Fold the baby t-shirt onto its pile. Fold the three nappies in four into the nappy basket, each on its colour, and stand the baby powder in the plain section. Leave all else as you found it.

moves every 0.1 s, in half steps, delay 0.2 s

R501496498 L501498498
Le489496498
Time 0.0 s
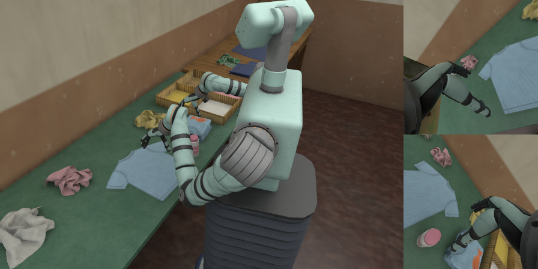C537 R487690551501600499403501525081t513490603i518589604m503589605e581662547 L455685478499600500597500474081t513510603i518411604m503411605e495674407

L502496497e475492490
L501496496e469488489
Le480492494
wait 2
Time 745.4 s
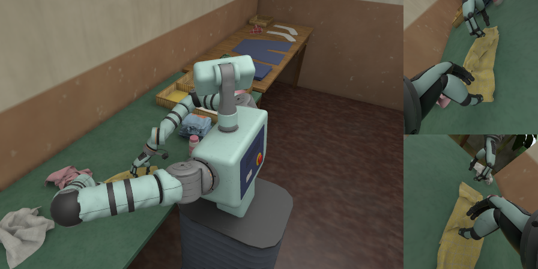C537 R435733486501600500411501454034t513516604i518562605m503563606e496672557 L401732450500600500500500400035t513485604i518437605m503437605e419646369

R492508480500486500500 L497508501
R494508484500486500500 L496508502500496500500e495502514
R493508485499486502500 L499510502500496500500e495504514
R494510491499486502500 L500510500500494500500
R497512493500486500500 L500512500
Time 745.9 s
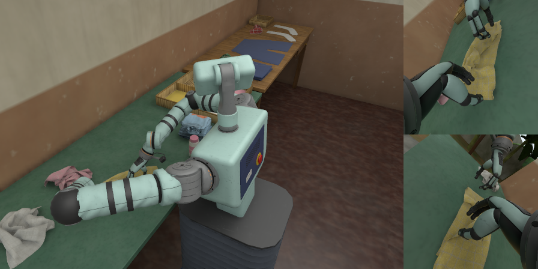C537 R432736481501600500418501443035t513516604i518563605m503563606e492673553 L399736450500600501505501400035t513485604i518437605m503437605e418647371

R499512494500488500500 L502512501500496500500
R499514497500492500500 L502512501499496502500
R503518499500496500500 L503514499499496502500
R504522501502496501500 L503514499
R504524501 L503514502500498500500
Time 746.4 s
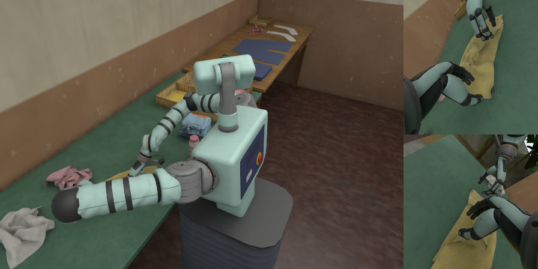C537 R430741479501600500424501435035t513516604i518563605m503563606e491674551 L398740450500600500509500400035t513485604i518437605m503437605e418648374

R503524499499498502500 L503514502
R503520499 L504512501500498500500
R502512501500498500500 L504510501502496501500
R505506503 L503506502
R511500505 L504502501
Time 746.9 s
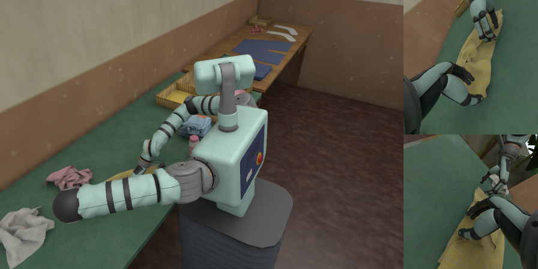C537 R431748479500600500426500433035t513516604i518563605m503563606e491678549 L399745450500600501511501401035t513485604i518437605m503437605e417651375

R517498511 L504500501
R520498516 L504500501
R522498517
R520496516 L503500499
R519496515
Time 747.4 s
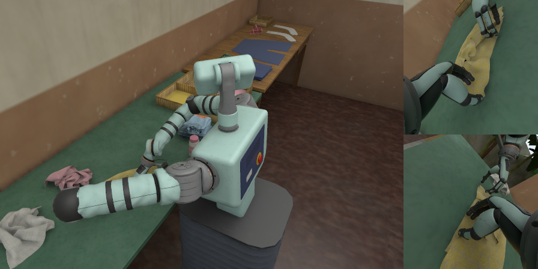C537 R434748482500600500426500433035t513516604i518563605m503563606e494679551 L399746450500600501512501401035t513485604i518437605m503437605e417651376

R519498515 L502500501
R517498511
R513496509 L504498501
R508496506e498492506
L503498499
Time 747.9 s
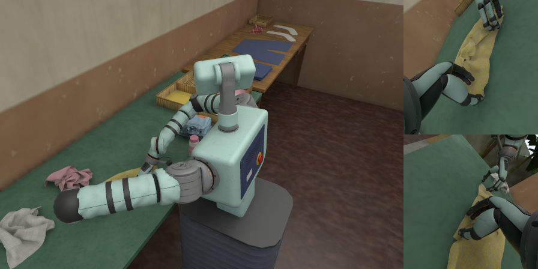C537 R438748486500600500426500433035t513516604i518563605m503563606e498678556 L399747450500600501512501401035t513485604i518437605m503437605e417652376

hold
hold
hold
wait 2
R503498502
hold
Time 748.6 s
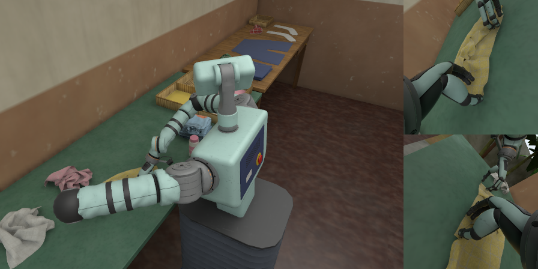C537 R439748486501600500426500433035t513516604i518563605m503563606e498677556 L399747450500600501512501401035t513485604i518437605m503437605e417652376

hold
L503496502
L504498505
L503500509
hold
hold
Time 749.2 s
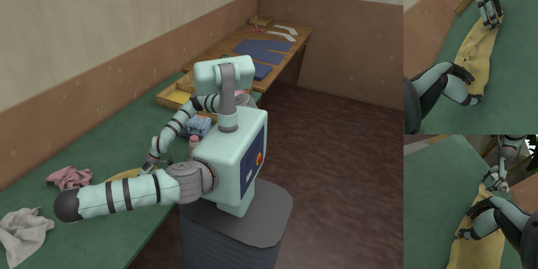C537 R439748487501600500426500433035t513516604i518563605m503563606e498677557 L399747450500600501512501401035t513485604i518437605m503437605e416652377

hold
hold
R503500499 L503498499
R503502499 L503502499
R503502499 L503502502
R503502499 L503502502
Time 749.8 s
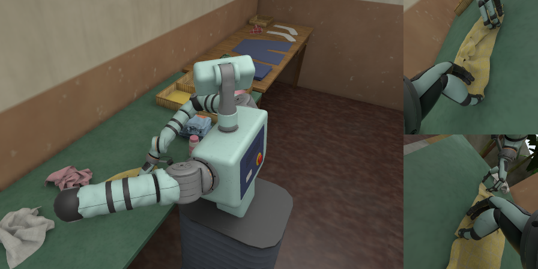C537 R439749487501600500426500433035t513516604i518563605m503563606e498677557 L398748451500600501512501401035t513485604i518437605m503437605e416653377

R503502499 L504502501
R503504499 L504502501
Ri499501500 L503502499
L503504499
Rm501501500
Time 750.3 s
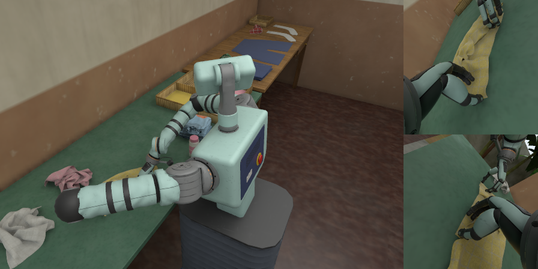C537 R439749487500600500426500433035t513515604i518562605m503563605e498678556 L398749451500600501512501401035t513485604i518437605m503437605e416654378

Li500500501m500499501
Lt500499501
Ri500501500
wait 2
Rt500503500i500498500m500498500 Lt500496500i500503500m500503500
Rt500505500i500496500m500496500 L503504499t500494500i500506500m500505500
R502502501 Lm500505500
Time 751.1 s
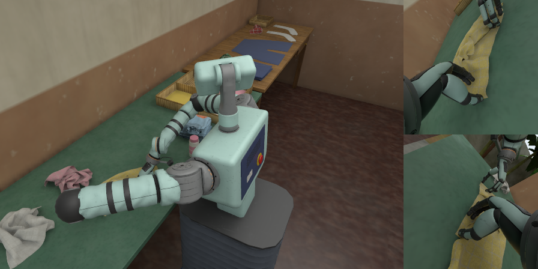C537 R439749487500600500426500433035t512515604i517563605m504563605e498678556 L399749451499600501512501401035t513485605i517437606m503437605e416654378

Ri500496500m500496500 L503502499t500493500i500506500m500505500
Rt500504500i500496500m499496500 Lt500493500i500506500m500505500
Rt500504500i500496500m499496500 Lt500493500i500506500m500505500
Rt500504500i500496500m500496500 Lt500493500i500507500m500505500
R503504499t500505500i500496500m500495500 Lt500492499i500507500m500506500
